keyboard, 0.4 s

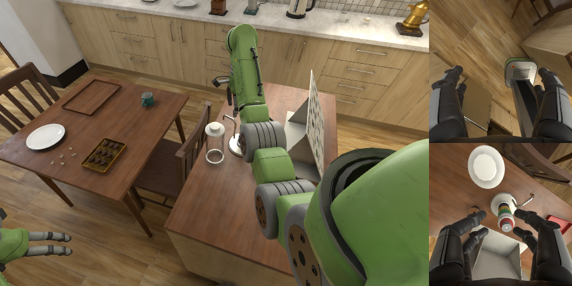R 86 529 619, 4 100 1, -21 -1 98, 48, tips 18 -32 146, 18 32 147, -18 31 146, -18 -32 147. L -451 595 115, 0 100 0, 88 0 47, 126, tips 18 74 147, 18 -74 147, -18 -74 147, -18 74 147. Base. Head -28 50. Camera 796, 0 77 64, 100 0 0

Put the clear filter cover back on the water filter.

R> a64 r1 s37 e1 j1
